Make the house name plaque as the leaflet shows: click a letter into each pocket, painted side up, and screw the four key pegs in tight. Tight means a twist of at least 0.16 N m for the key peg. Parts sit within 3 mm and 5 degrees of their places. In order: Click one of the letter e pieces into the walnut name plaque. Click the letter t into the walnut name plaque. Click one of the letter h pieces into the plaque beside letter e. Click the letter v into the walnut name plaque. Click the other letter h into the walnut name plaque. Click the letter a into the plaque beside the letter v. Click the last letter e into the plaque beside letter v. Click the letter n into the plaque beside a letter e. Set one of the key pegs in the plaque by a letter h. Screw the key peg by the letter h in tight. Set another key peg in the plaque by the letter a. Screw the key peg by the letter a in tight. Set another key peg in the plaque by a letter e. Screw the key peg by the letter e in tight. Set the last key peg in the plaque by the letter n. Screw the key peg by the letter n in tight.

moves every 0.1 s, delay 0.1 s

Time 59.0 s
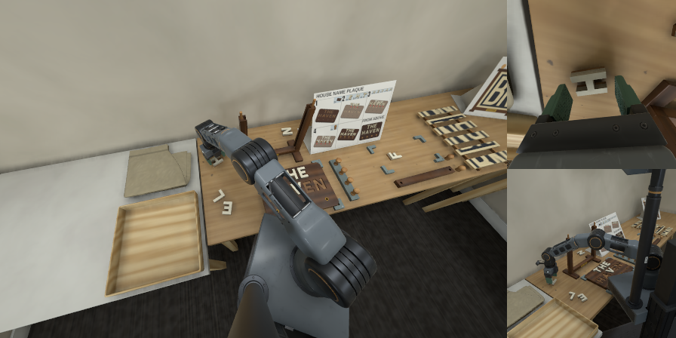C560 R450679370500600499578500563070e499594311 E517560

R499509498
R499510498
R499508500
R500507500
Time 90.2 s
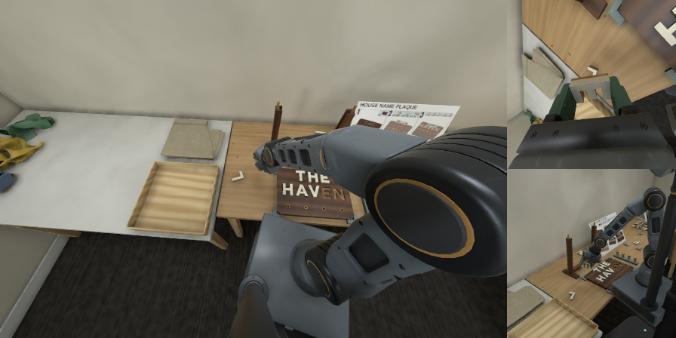C560 R512638340482589543572541444055e543535261 E517560

R553495505507472477500
R554499503505472476500
R554503499503473476500
R554505497502473476500
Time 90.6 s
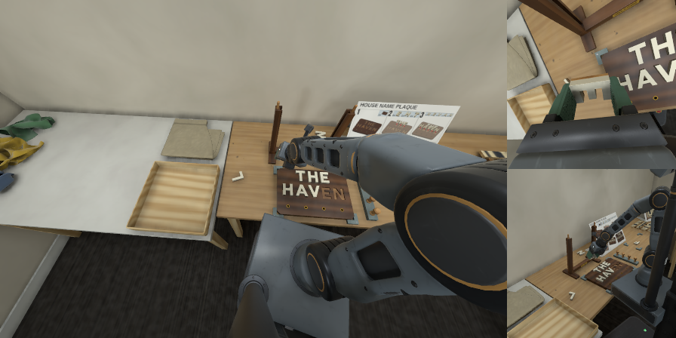C560 R534636341493588547597517484055e546534256 E517560

R553508494499472476500
R552511492496472477500
R551515488494472478500
R549518486492471479500
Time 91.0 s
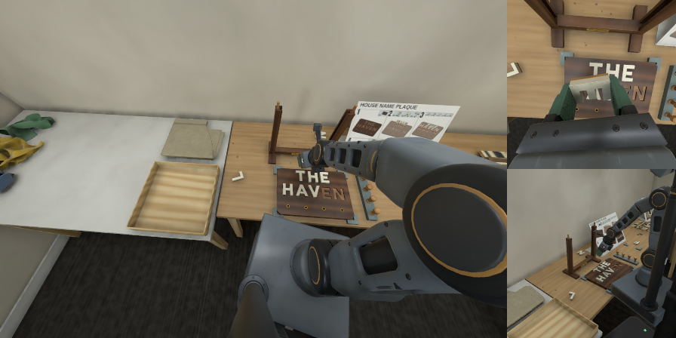C560 R553638339502589546597487520055e547534257 E517560

R546523483489471481500
R542528481486471483500
R536534481485470487500
R529540482484469491500
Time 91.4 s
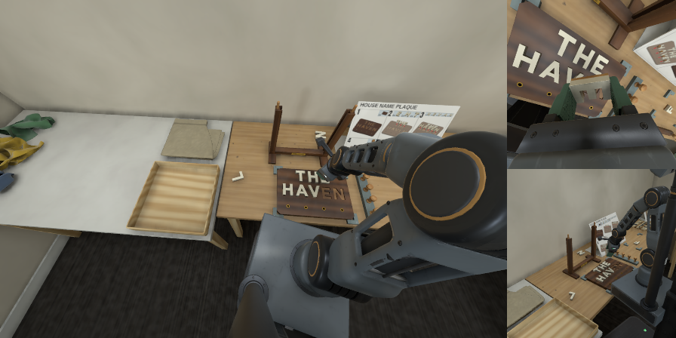C560 R574649331511594533568469566055e553536268 E517560

R520545485482468495500
R512546488482469498500
R506542492484472501500
R503536494486477503500
